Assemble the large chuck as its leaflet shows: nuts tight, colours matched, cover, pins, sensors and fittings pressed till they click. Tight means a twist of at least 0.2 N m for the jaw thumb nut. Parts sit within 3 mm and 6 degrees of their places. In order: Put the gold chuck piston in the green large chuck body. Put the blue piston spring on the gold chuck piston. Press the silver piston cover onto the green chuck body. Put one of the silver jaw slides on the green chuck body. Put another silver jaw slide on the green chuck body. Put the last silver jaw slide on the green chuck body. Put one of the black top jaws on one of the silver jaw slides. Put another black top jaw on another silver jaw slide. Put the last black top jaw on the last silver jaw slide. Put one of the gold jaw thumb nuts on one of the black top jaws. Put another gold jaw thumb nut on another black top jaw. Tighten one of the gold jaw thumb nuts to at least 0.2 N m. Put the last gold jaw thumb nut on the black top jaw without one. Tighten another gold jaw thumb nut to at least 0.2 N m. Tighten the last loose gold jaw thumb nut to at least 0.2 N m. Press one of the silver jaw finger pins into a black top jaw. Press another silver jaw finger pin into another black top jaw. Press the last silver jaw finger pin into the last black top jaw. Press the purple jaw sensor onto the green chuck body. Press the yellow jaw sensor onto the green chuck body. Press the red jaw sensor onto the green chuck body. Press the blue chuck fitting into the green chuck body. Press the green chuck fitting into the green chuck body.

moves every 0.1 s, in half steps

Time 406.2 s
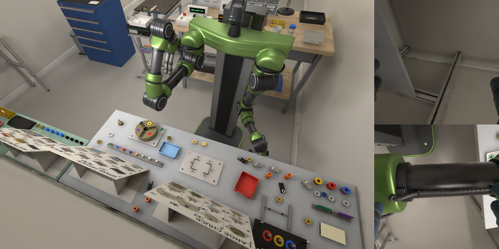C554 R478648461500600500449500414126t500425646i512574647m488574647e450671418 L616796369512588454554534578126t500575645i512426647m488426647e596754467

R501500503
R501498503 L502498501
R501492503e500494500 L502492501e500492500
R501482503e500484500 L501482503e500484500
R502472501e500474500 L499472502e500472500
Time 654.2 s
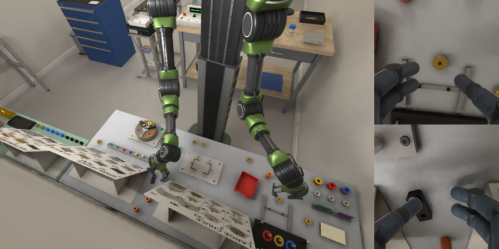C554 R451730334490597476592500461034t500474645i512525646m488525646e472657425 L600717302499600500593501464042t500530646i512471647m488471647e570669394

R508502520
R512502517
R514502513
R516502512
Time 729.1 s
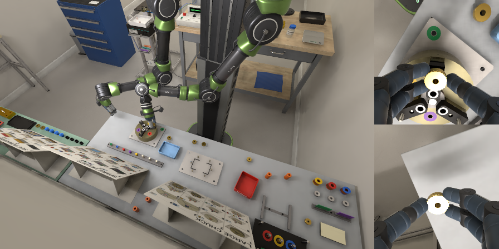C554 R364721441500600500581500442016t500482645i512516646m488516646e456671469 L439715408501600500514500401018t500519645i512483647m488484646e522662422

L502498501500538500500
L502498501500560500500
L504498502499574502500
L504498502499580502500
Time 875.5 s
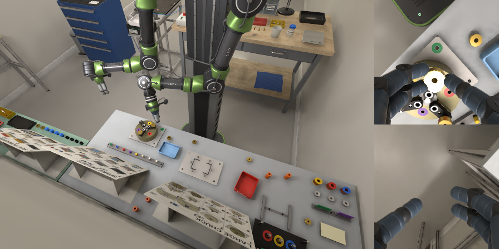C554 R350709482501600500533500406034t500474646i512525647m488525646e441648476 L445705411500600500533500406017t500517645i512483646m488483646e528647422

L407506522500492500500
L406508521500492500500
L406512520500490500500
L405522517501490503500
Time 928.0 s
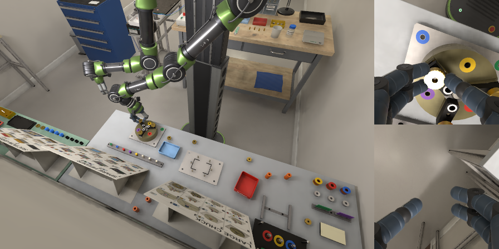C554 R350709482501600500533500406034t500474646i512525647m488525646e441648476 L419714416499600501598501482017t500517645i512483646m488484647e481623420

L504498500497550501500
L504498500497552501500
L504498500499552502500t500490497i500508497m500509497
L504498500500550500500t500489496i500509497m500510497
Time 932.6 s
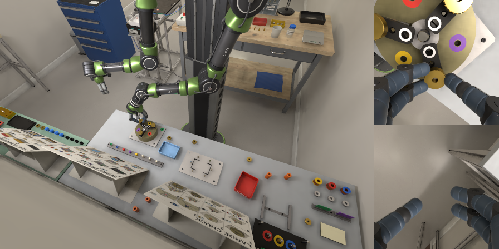C554 R350709482501600500533500406034t500474646i512525647m488525646e441648476 L418714416499600500404500473016t500517645i512484646m488484647e521645421

L502498501500502500500t500494498i500505498m500506498
Lt500498499i500502499m500502499
Lt500501500i500499500m500499500
Lt500502500i500498500m500498500
Lt500503500i500497500m500497500
Lt500504500i500496500m500496500
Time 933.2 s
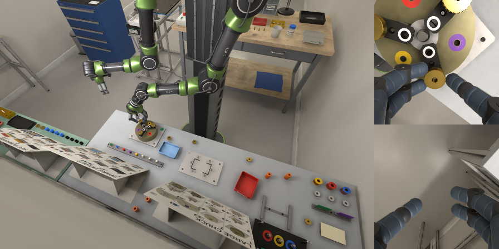C554 R350709482501600500533500406034t500474646i512525647m488525646e441648476 L418714416500600500403500474023t500520645i512481646m488481647e521645421

Lt500506500i500494500m500493499
Li500496500m500495499
Lm500497500
hold
L504498502500494500500i500499500
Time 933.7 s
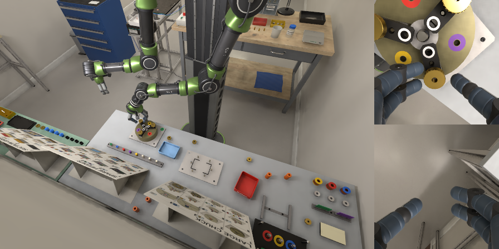C554 R350709482501600500533500406034t500474646i512525647m488525646e441648476 L418714416500600500403500474033t500526645i512476646m488475647e521645421

L504498500500466500500
L504498500500436500500
L503498499500412500500
L503498499500402500500
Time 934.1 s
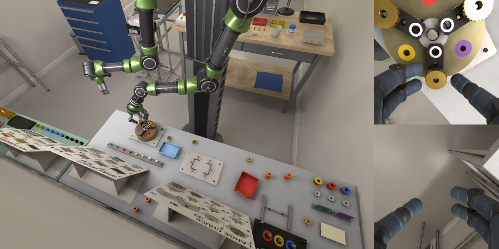C554 R350709482501600500533500406034t500474646i512525647m488525646e441648476 L419714416500600501414500448033t500526645i512476646m488475647e519645422

L503498499500398500500
L503498499500396500500
L504498500500396500500
L504498500500398500500
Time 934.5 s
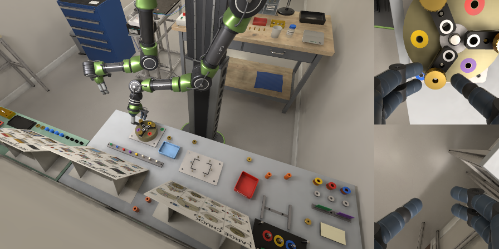C554 R350709482501600500533500406034t500474646i512525647m488525646e441648476 L419714416500600501458501409033t500526645i512476646m488475647e511642424

L504498502498398499500
L504498502498398499500
L504496502498398499500
L504496502501398498500
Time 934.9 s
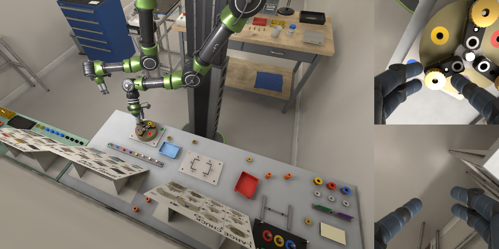C554 R350709482501600500533500406034t500474646i512525647m488525646e441648476 L419714416499600501515501401033t500526645i512476646m488475647e501637425

L502496501501398498500
L502498501501398498500
L502498501501398498500
L504498502501398498500
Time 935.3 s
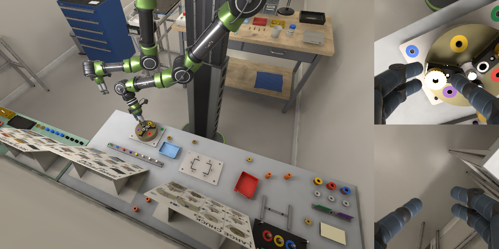C554 R350709482501600500533500406034t500474646i512525647m488525646e441648476 L419714416499600501568501426033t500526645i512476646m488475647e489629424

L504496502501398498500
L504496500501398498500
L504496502501398498500
L504498502500398500500
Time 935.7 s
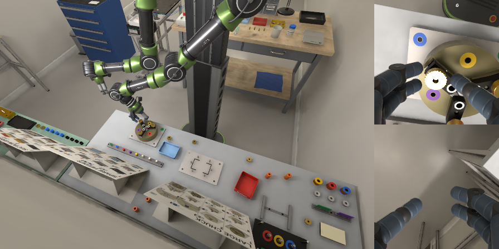C554 R350709482501600500533500406034t500474646i512525647m488525646e441648476 L419714417499600500597501476033t500526645i512476646m488475647e482623421

L504498502500398500500
L504498500501398498500
L504496502503398499500
L504498502503398499500
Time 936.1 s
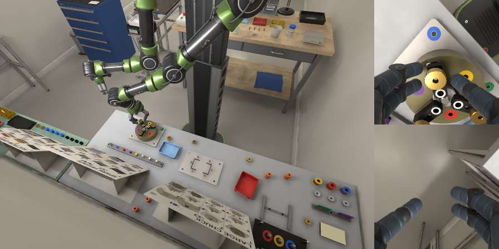C554 R350709482501600500533500406034t500474646i512525647m488525646e441648476 L419714417499600500594501534033t500526645i512476646m488475647e482623417

L504498502502398501500
L502498501502398501500
L504498502502398501500
L504498502502398501500
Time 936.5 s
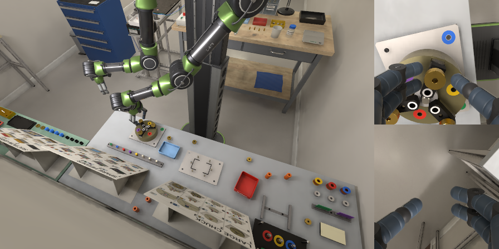C554 R350709482501600500533500406034t500474646i512525647m488525646e441648476 L418714417499600500559501580033t500526645i512476646m488475647e490629414

L504498502502398501500
L502498501502398501500
L503498499502398501500
L500498500502398501500
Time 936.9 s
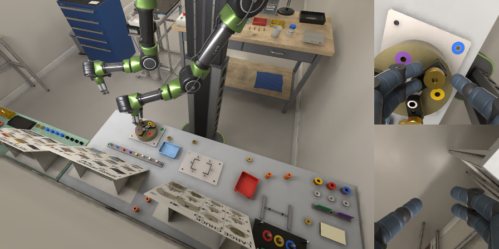C554 R350709482501600500533500406034t500474646i512525647m488525646e441648476 L418714417499600500505500600033t500526645i512476646m488475647e501637413

L503500499502398501500
L502498501502398501500
L503500499502398501500
L502498501502402501500
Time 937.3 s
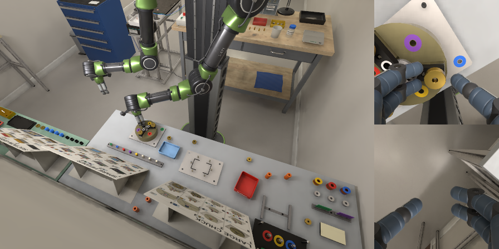C554 R350709482501600500533500406034t500474646i512525647m488525646e441648476 L418714417500600500448500586033t500526645i512476646m488475647e511642415

L502498501502430501500
L502498501499462502500
hold
hold
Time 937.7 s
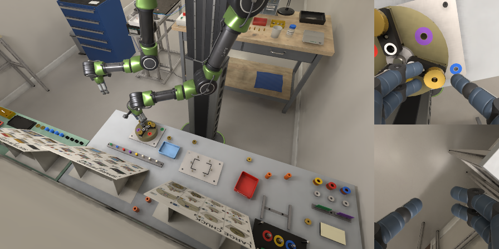C554 R350709482501600500533500406034t500474646i512525647m488525646e441648476 L418714417500600500425499566033t500526645i512476646m488475647e516644417

hold
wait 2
Lt500497500i500503500m500503500
Lt500497499i500502500m500503499
Lt500497500m500503500
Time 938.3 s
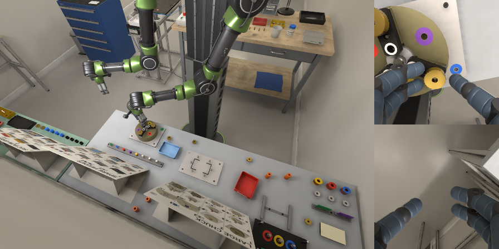C554 R350709482501600500533500406034t500474646i512525647m488525646e441648476 L418714417499600500425500566028t500523645i512477646m488478646e516644417

Lt500497499i500502500m500503499
Lt500493498i500505499m500506499
Lt500499500i500501500m500501500
Lt500502501m500499501
Li500498501m500497501
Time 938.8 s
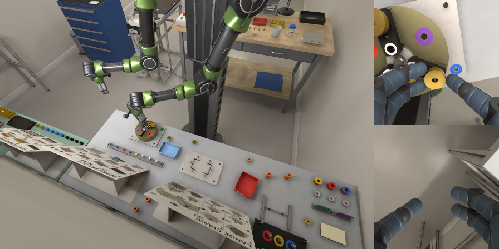C554 R350709482501600500533500406034t500474646i512525647m488525646e441648476 L418714417500600500425500566023t500520645i512480646m488480646e516644417

hold
Lm500499500
hold
Lt500496500i500505500m500505500
hold
Lt500495500i500505500m500505500
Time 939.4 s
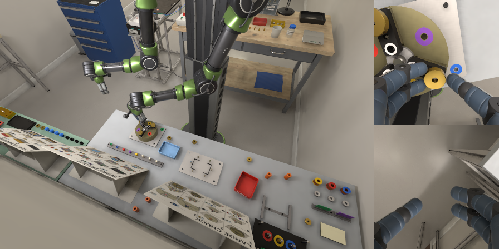C554 R350709482501600500533500406034t500474646i512525647m488525646e441648476 L418714417500600500425500566021t500520645i512481647m488481647e516644417

Lt500495500i500505500m500501500
Lt500499500i500501500m500502500
Lt500495498i500504498m500506498
Lt500491496i500508497m500510497
Lt500488495i500510496m500511496
hold
Lt500488495i500510496m500511496
Li500510497
hold
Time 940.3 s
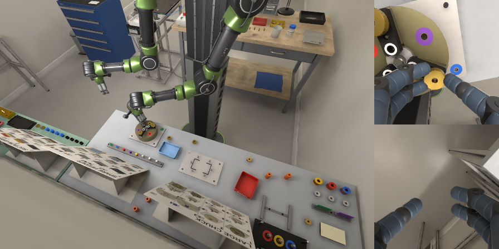C554 R350709482501600500533500406034t500474646i512525647m488525646e441648476 L418714417500600500425500566016t500517645i512484646m488483647e516644417

hold
L504498502500516500500
L504498502500532500500
L504498502500546500500
L504498502500550500500
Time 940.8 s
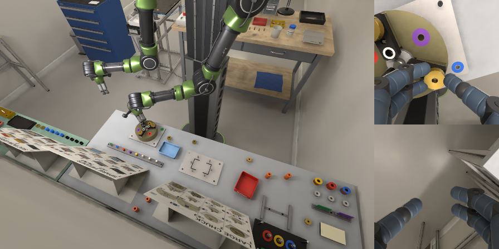C554 R350709482501600500533500406034t500474646i512525647m488525646e441648476 L418714417500600500435500576016t500517645i512484646m488483647e514643416

L504498502502552501500
L504498502502550501500
L504498502500550500500
L504498502500550500500
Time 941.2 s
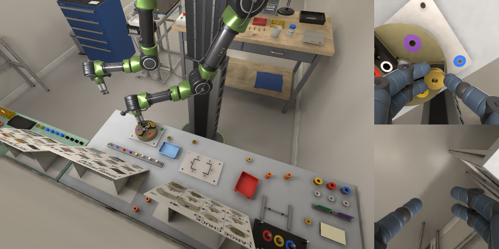C554 R350709482501600500533500406034t500474646i512525647m488525646e441648476 L419714417499600500459500591016t500517645i512484646m488483647e510641415

L504498502500552500500
L504498502500552500500
L504498502500552500500
L504498502500550500500
